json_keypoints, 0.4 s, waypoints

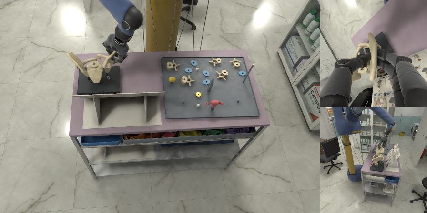R 233 -728 1115, -42 -1 -91, 87 26 -41, 7, tips 0 -15 176, 15 15 178, -15 15 178. Base. Camera 1033 -1204 2159, -34 38 -86, 66 75 6
{"arm": {"points": [284.0, -726.7, 1224.2, 221.5, -731.9, 1121.0, 245.5, -724.7, 1109.7], "thumb": [0.0, -15.1, 176.1], "index": [15.2, 14.7, 177.7], "middle": [-15.2, 15.1, 177.9]}, "base": [0.0, 0.0, 0.000]}

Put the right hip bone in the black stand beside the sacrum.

{"arm": {"points": [284.9, -727.5, 1209.2, 225.5, -731.1, 1104.6, 243.0, -726.0, 1096.3], "thumb": [0.0, 5.0, 167.0], "index": [15.2, -1.1, 170.8], "middle": [-15.2, -1.7, 171.0]}}
